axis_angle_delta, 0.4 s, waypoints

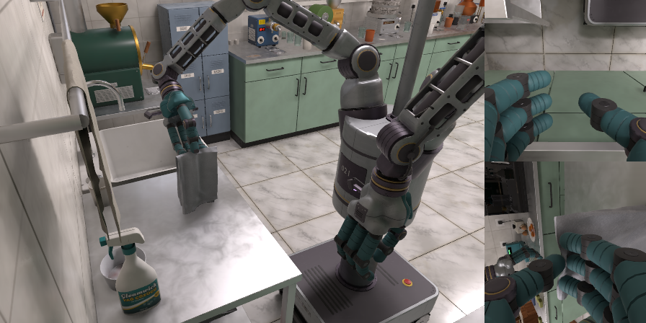R 747 -159 1116, -1 86 -51, 0 -51 -86, 0, tips 0 -15 232, 37 5 232, 0 14 236, -37 2 232. L 449 403 991, 0 0 -100, -100 0 0, 39, tips 0 35 232, 37 -33 235, 0 -33 235, -37 -32 234. Camera 1034 856 1695, -36 -78 -52, -91 42 0

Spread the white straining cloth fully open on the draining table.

right position: 0.0 6.8 0.3; rotation: 1.00 -0.05 -0.03 2.6; gripper: 0.0; thumb: 0.0 1.0 -0.4; index: 0.0 0.0 0.0; middle: 0.0 -1.2 -0.4; ring: 0.0 0.0 0.0
left position: 0.0 0.0 0.0; rotation: -0.85 0.27 0.45 0.1; gripper: 4.0; thumb: 0.0 0.0 -0.1; index: 0.0 0.0 0.0; middle: 0.0 0.0 0.0; ring: 0.0 -0.1 0.0
